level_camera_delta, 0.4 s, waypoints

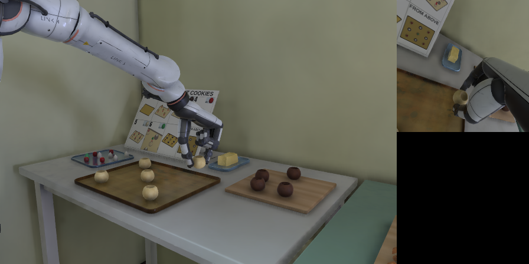R -1 268 939, 1 100 0, 81 -1 59, 21, tips 21 37 176, 21 94 178, 9 64 89, -14 60 80, -31 60 73. Base. Camera 343, 0 19 98, 100 1 0

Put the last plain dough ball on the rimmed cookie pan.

R486540502500500501484t500512497i501489497m500499500r500500500l501500500 B500500500
